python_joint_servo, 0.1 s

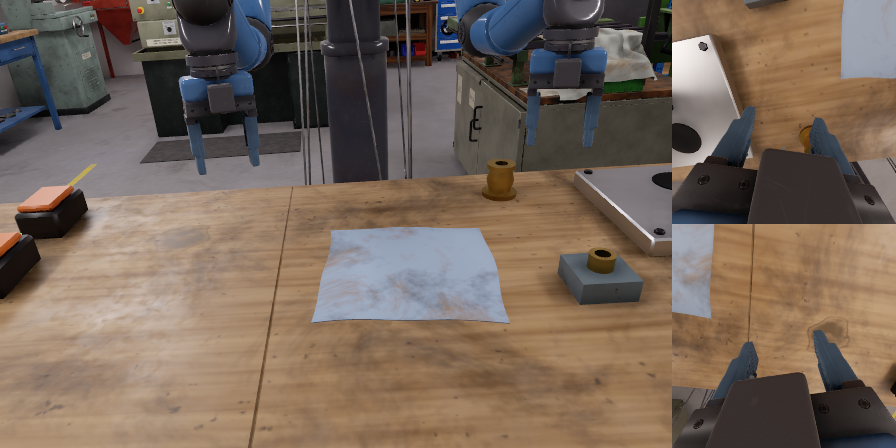R joints 0 25 91 0 -113 -20, 583 -217 144, 6 0 -100, 33 -94 2, 67. L joints 7 24 93 0 -113 -27, 570 273 144, 6 0 -100, -36 -93 -2, 66. Torso joints 789. Camera 1309 -47 402, -89 -2 -46, 1 100 -6
right.servo_j([0.004, 0.442, 1.581, 0.002, -1.964, -0.342])
right.gripper.move(0.067)
left.servo_j([0.119, 0.415, 1.626, 0.006, -1.978, -0.480])
left.gripper.move(0.066)
torso.move(0.789)

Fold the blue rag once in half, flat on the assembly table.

right.servo_j([-0.059, 0.434, 1.599, -0.001, -1.965, -0.586])
right.gripper.move(0.062)
left.servo_j([0.066, 0.410, 1.635, 0.002, -1.964, -0.770])
left.gripper.move(0.062)
